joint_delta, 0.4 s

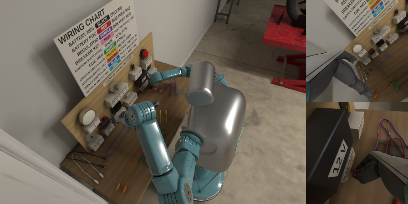R joints 71 38 -64 100 -138 91 -12, 614 -201 856, 59 43 -69, -8 -81 -58, 0, tips 13 44 121, 17 52 123, 7 45 63. L joints 33 124 32 107 125 -93 32, 330 342 1283, 0 0 -100, -100 0 0, 96, tips 15 12 123, 21 -106 124, 4 -106 125. Torso joints 231. Base. Camera 13 601 1927, 35 -52 -78, -87 -49 -6

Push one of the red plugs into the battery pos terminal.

R500499500499500499499500t504515493i503485492m500500500 B500500500
